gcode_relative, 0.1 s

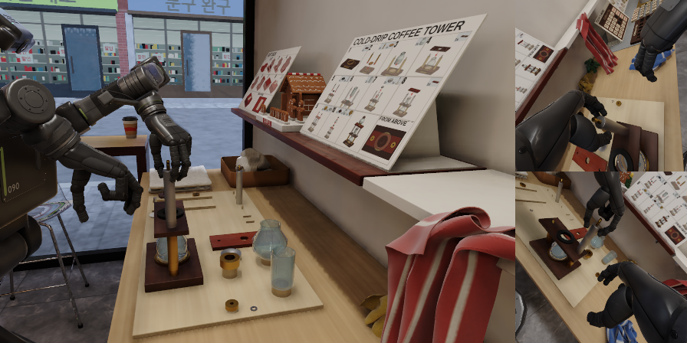R 362 -180 1034, 0 1 -100, 82 57 0, 63, tips 15 8 125, 24 85 126, 6 86 126, -10 40 66, -22 39 59. L 434 -12 1056, 0 0 -100, -84 54 0, 30, tips 15 -24 125, 24 -69 125, 6 -70 125, -10 -40 65, -21 -39 59. Base. Camera 642 -770 1281, 0 96 -27, 100 1 2

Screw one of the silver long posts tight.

T1 G91 G1 X-0.4 Y-0.1 Z0.1 A0.0 B0.0 C0.0 S62.8
T2 G91 G1 X0.9 Y0.1 Z-0.4 A0.1 B0.4 C12.3 S20.3
T2 M100 (thumb) 0.0 -2.0 0.0
T2 M100 (index) 0.0 2.0 0.0
T2 M100 (middle) 0.0 2.0 0.0
